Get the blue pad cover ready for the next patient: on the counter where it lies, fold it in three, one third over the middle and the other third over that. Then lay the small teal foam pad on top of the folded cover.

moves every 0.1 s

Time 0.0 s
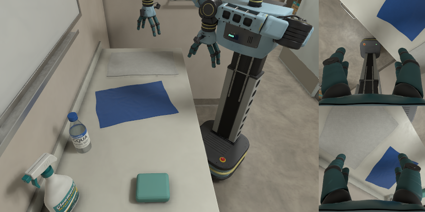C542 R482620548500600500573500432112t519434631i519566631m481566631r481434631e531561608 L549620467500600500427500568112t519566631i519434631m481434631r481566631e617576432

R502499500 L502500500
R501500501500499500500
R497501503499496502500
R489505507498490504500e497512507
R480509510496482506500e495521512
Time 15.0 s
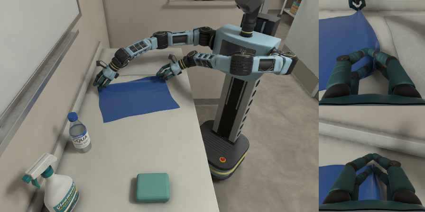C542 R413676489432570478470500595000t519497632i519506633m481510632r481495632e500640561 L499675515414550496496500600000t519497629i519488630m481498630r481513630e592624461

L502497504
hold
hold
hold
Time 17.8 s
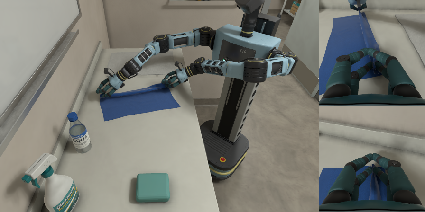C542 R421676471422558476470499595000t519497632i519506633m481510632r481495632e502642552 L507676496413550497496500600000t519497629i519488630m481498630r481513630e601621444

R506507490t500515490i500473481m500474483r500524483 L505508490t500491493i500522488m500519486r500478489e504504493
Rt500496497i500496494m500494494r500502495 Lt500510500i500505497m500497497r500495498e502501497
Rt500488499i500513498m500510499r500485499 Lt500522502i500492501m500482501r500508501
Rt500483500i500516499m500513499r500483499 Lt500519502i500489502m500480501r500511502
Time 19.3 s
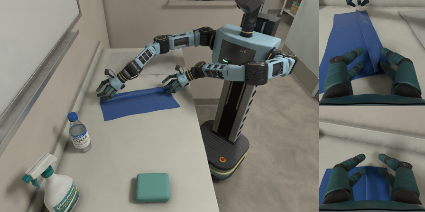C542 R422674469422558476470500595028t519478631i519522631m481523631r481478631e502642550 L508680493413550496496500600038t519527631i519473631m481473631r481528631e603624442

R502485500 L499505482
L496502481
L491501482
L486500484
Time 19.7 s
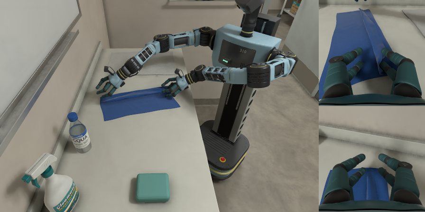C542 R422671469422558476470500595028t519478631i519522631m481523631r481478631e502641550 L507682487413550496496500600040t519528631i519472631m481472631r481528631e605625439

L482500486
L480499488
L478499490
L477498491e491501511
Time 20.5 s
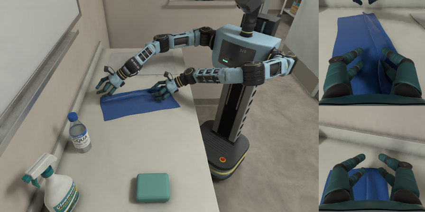C542 R422671469422558476470500595028t519478631i519522631m481523631r481478631e502640550 L492682480414550496496500600040t519528631i519472631m481472631r481528631e600626445

L477499491
L478498490
L480497487
L483496483
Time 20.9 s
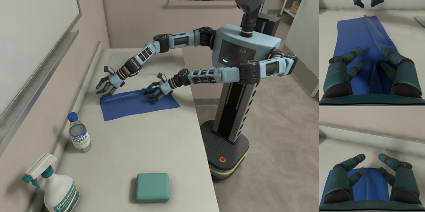C542 R422671469422558476470500595028t519478631i519522631m481523631r481478631e502640550 L484682477414550496496500600040t519528631i519472631m481472631r481528631e597627449

L486495480
L489495479
L493495485
hold
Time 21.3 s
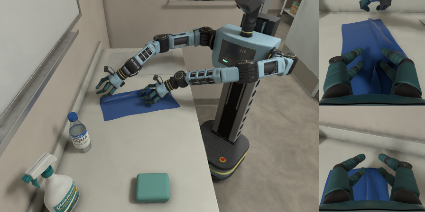C542 R422671469422558476470500595028t519478631i519522631m481523631r481478631e502640550 L479681470414550496496500600040t519528631i519472631m481472631r481528631e596627450

hold
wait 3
L502500500
L503501500
R502499499
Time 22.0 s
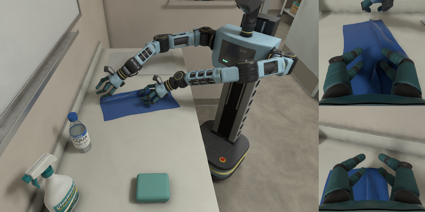C542 R422671469422558476470500595028t519478631i519522631m481523631r481478631e502640550 L479680470413550496496500600040t519528631i519472631m481472631r481528631e596627451

hold
hold
hold
R502498501
hold
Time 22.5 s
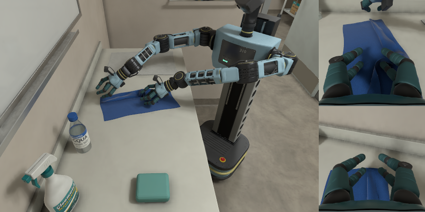C542 R422671469422558476470500595028t519478631i519522631m481523631r481478631e502640550 L479681470413550496496500600040t519528631i519472631m481472631r481528631e596628450

Rt500493500i500506500m500506500r500494500 L507498499500499499500
L515497497501498497500
R507499501t500495500 L525495494501497494500t500503500i500497500m500497500r500503500e510481489
R517499503501499499500 L533494493501495492500e513474488
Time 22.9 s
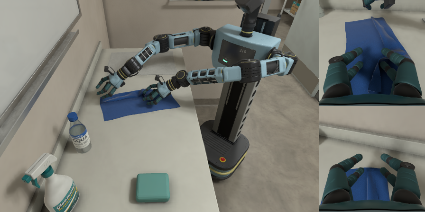C542 R423671469422558476470500595039t519472631i519527631m481528631r481473631e502640550 L483680469415553495494499600042t519529631i519471631m481471631r481529631e598625448

R531499505501498497500 L541492494502494489500
R545499508502497495500 L548490496503492485500
R555499509502497494500 L554487496503490482500
R561499510502496494500 L557486497503489480500
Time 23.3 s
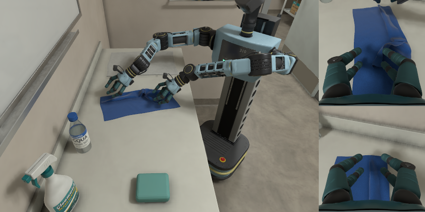C542 R437671471425561474467500594040t519472631i519528631m481528631r481472631e501640557 L498677467425565489484498599045t519531631i519470631m481469631r481531631e604614444

R563500510502496493500 L559486497503489479500
R563500510503496493500 L559486497503489479500
R563500510503496493500 L549488498503491482500
R563500510503496493500 L532493499502494488500
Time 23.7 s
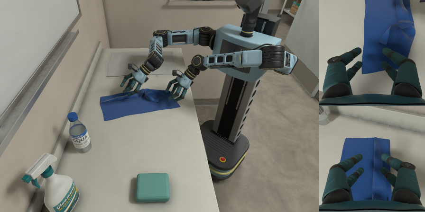C542 R457671474431567472463500593040t519472631i519528631m481528631r481472631e500640565 L516673466442580484473500596045t519531631i519470631m481469631r481531631e612604441

R563500510503496493500
R563500510503496493500
R558500509503497494500 L502499500
R548500508503498494500
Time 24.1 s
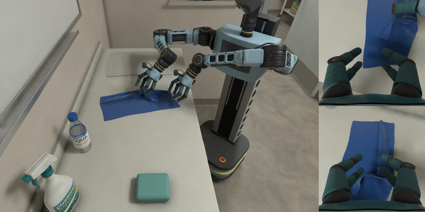C542 R477671478437572471459500591040t519472631i519528631m481528631r481472631e500640569 L518673466445582484471500596045t519531631i519470631m481469631r481531631e613603441

R534500506
R519500503502499497500
hold
R503499500
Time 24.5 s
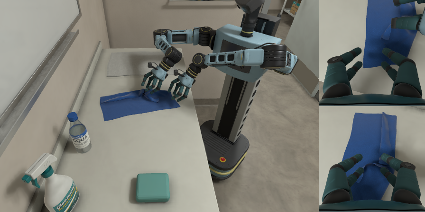C542 R483671479439574472458500591040t519472631i519528631m481528631r481472631e500640568 L518673466445582484471500596045t519531631i519470631m481469631r481531631e613603441

hold
hold
R482499498499501502500t500502500i500497500m500497500r500503500 Lt500498500i500504500m500503500r500497500
R462499496498503504500t500508498i500488497m500488497r500512497e500498500 Lt500493499i500512498m500511498r500488498
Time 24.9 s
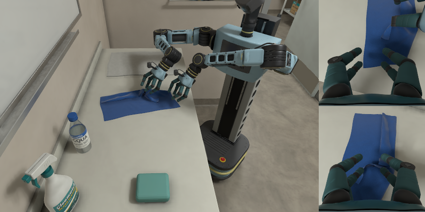C542 R480671478439574472458500591038t519473631i519527631m481527631r481473631e500640568 L518673466445582484471500596043t519530631i519471631m481470631r481529631e613603441

R446499495498504505500t500503500i500496500m500496500r500504500e500499499 Lt500497500i500505499m500505500r500495500
R441498495497504506500t500509498i500487497m500487497r500513497e500499497 L500500500t500491498i500512497m500513497r500487497
R440498495497504506500t500498501i500504501m500503501r500496501e500501496 L494500502500502503500t500502501i500495501m500496501r500504501
R440498495497504507500e500502493 L486500503499504506500m500495501
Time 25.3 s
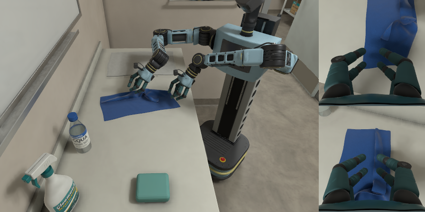C542 R461671476434570473462500593025t519478630i519520630m481520629r481480630e500639568 L517673466444581484472500596031t519525630i519478630m481477630r481522630e613603441

R440499495498504507500m500507502r500493502e500501489 L474500506499508510500
R440499495498504507500 L465501508498511513500
R440498495497504507500 L458501510498513515500
R440498495497504507500 L456501510498513516500
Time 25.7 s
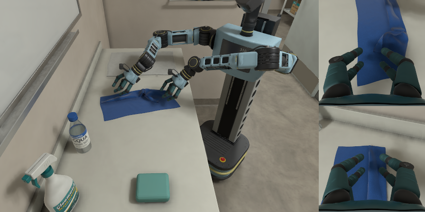C542 R441671474428565475467500594033t519475631i519525631m481525631r481475631e500640563 L505673469432573490484499599040t519528631i519472631m481472631r481527631e608607442

R440498495497503507500 L455501511498513517500
R444498495497503507500 L457501510498513517500
R460497497 L463501509498512515500
L472500507499509512500
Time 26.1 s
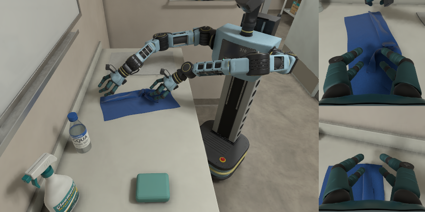C542 R424671473424560476470500595033t519475631i519525631m481525631r481475631e501640555 L492674472421561497496499600040t519528631i519472631m481472631r481527631e603614445

L483499504499506508500
R500498501
hold
hold
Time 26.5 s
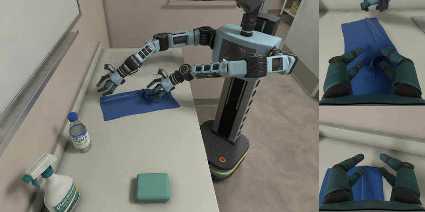C542 R422671473423559475470500595033t519475631i519525631m481525631r481475631e501640554 L487673473417556501501500600040t519528631i519472631m481472631r481527631e601618446

hold
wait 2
L497508502
L492517503
L491524503
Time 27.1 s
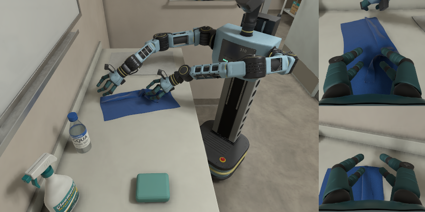C542 R422671473423559475470500595033t519475631i519525631m481525631r481475631e501640554 L486675473417556501501500600040t519528631i519472631m481472631r481527631e600620447

L493523503
L497516502
hold
hold
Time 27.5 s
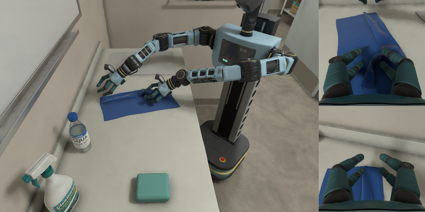C542 R422671473423559475470500595033t519475631i519525631m481525631r481475631e501640554 L484682473417556501501500600040t519528631i519472631m481472631r481527631e598625449

Lt500495500i500505500m500505500r500495500
L502500500
Lt500495500i500505500m500505500r500495500
R502499500 Lt500494500i500505500m500505500r500495500
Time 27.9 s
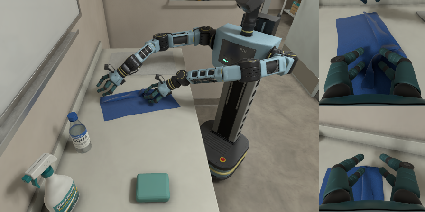C542 R422671473423559475470500595033t519475631i519525631m481525631r481475631e501640554 L484682473417556501501500600032t519524631i519476631m481476631r481524631e597625449

Lt500495500i500505500m500505500r500495500
Lt500494500i500505500m500505500r500495500
Lt500494500i500505500m500505500r500495500
Lt500494500i500505500m500505500r500495500
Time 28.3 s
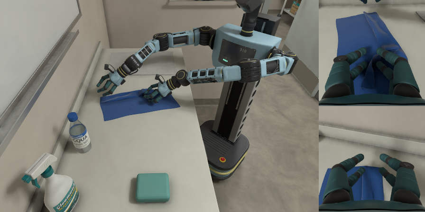C542 R422671473423559475470500595033t519475631i519525631m481525631r481475631e501640554 L484682473417556501501500600018t519516631i519482631m481482631r481518631e597625449

Lt500494500i500505500m500505500r500495500
Lt500494500i500505500m500505500r500495500
Lt500494500i500505500m500505500r500495500
Lt500494500i500505500m500505500r500495500
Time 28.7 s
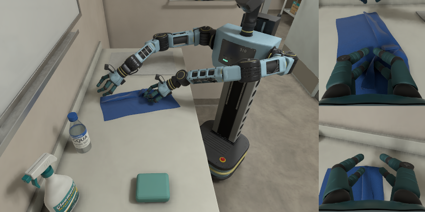C542 R422671473423559475470500595033t519475631i519525631m481525631r481475631e501640554 L484682473417556501501500600005t519509631i519487631m481488631r481512631e597625449

Lt500494500i500505500m500505500r500495500
Lt500494500i500505500m500505500r500495500
Lt500495500i500506500m500505500r500495500
Li500506499m500505500r500495500
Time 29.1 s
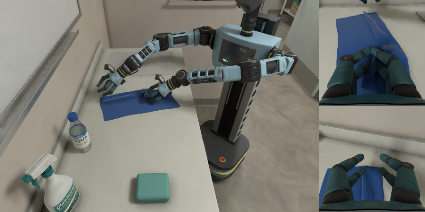C542 R422671473423559475470500595033t519475631i519525631m481525631r481475631e501640554 L484682473417556501501500600000t519504632i519491632m481492632r481508632e597625449

Li500508499m500506500r500493500
Li500509498m500507499r500492499
Lt500494497i500507497m500506497r500493497
Lt500487493i500518490m500518490r500482490
Lt500480488i500529482m500529482r500471481
Lt500475484i500537474m500537474r500463473
hold
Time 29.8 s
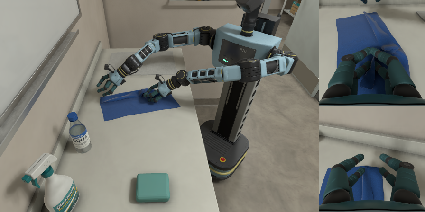C542 R422671473423559475470500595033t519475631i519525631m481525631r481475631e501640554 L484682473417556501501500600000t519502632i519492632m481493632r481506632e598625449

Lt500476484
L503496503
L504491505e502493501
L506486510e501488503
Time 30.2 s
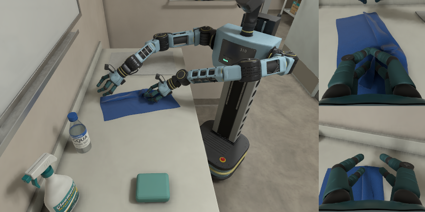C542 R423671473423559475470500595033t519475631i519525631m481525631r481475631e501640554 L484681474417556501501500600000t519502631i519492632m481492633r481506632e598624449

L508481514
L510478520
L512477524
L512477526
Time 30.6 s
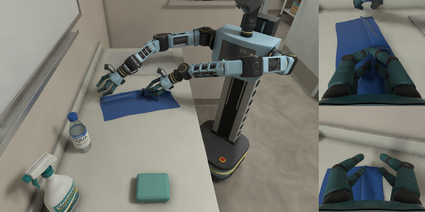C542 R422671473423559475470501595033t519475631i519525631m481525631r481475631e501641554 L486675480417556501501500600000t519502631i519492632m481492633r481506632e599619449

L512481528
L511484531
L511487533
L511489534
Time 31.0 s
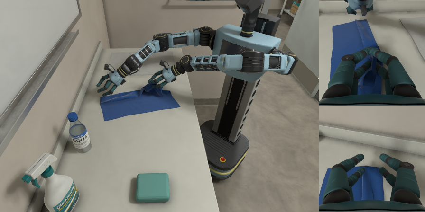C542 R422671473423559475470500595033t519475631i519525631m481525631r481475631e501641554 L490669489417556501501500600000t519502631i519492632m481492633r481506632e599615452

L511490534
L511491534
L511491533
L508493525
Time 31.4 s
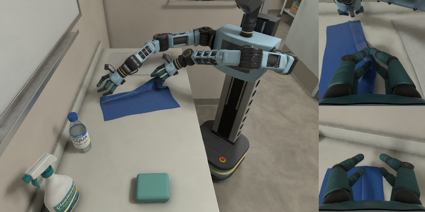C542 R422671473423559475470500595033t519475631i519525631m481525631r481475631e501641554 L492667499417556501501500600000t519502631i519492632m481492633r481506633e597613456

L506497515
hold
hold
Lr500465474
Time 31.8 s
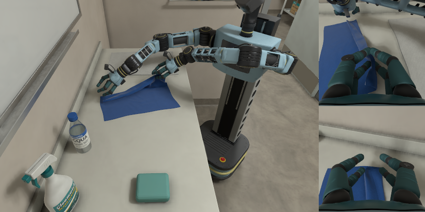C542 R422671473423559475470501595033t519475631i519525631m481525631r481475631e501641554 L494666504417556501501500600000t519502631i519492632m481492633r481505632e597612457

hold
hold
hold
L501499500
L501498500
